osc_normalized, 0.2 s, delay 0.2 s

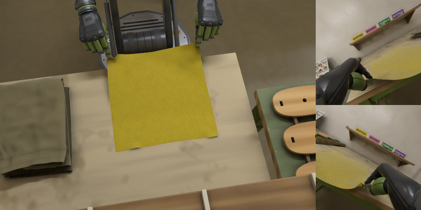R 383 -146 53, 54 21 -82, 84 0 55, 0, tips 14 40 125, 17 51 125, 7 45 63, -11 43 56, -22 42 51. L 384 147 54, 54 -20 -82, -84 0 -55, 0, tips 15 -39 125, 18 -51 125, 7 -45 63, -10 -43 56, -22 -42 51. Base. Camera 923 -66 931, -37 6 -93, 14 99 0

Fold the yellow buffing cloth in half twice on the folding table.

[-0.002, -0.025, -0.006, 0.000, 0.000, 0.000, 0.99, 0.000, 0.000, 0.000, 0.000, 0.000, 0.000, 0.000, 0.000, 0.000, 0.000, 0.000, 0.000, 0.000, 0.000, 0.000, 0.000, 0.000, 0.000, 0.000, 0.000, 0.000, 0.99, 0.000, 0.000, 0.000, 0.000, 0.000, 0.000, 0.000, 0.000, 0.000, 0.000, 0.000, 0.000, 0.000, 0.000, 0.000, 0.000, 0.000, 0.000]
